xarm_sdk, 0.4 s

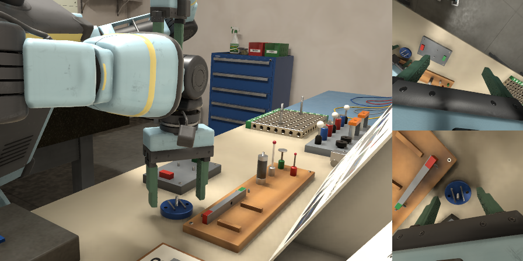R 495 -36 32, 0 0 -100, -76 -65 0, 77. L 372 220 264, 0 0 -100, 0 100 0, 110. Camera 696 -588 310, -29 92 -26, 95 31 4
right.set_servo_cartesian([494.6, -36.2, 32.5, -179.9, 0.1, -49.2])
right.set_gripper_position(595)
left.set_servo_cartesian([372.0, 220.3, 264.2, -179.9, 0.0, -179.9])
left.set_gripper_position(850)

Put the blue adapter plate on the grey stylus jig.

right.set_servo_cartesian([493.4, -36.3, 20.8, -179.9, 0.1, -49.2])
right.set_gripper_position(560)
